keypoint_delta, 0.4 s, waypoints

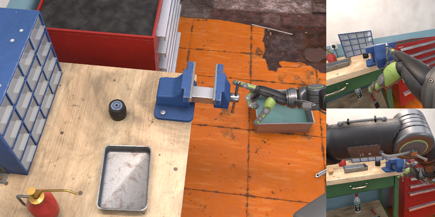R 236 1100 722, -75 49 -44, -62 -30 72, 74, tips 16 -2 113, 31 136 81, 5 40 86, -12 37 83, -23 36 77. Camera 2057, -2 83 55, 100 3 0

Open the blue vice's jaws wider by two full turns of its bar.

R490535434502502499500500497t500500500i502499502r500500499l501500501
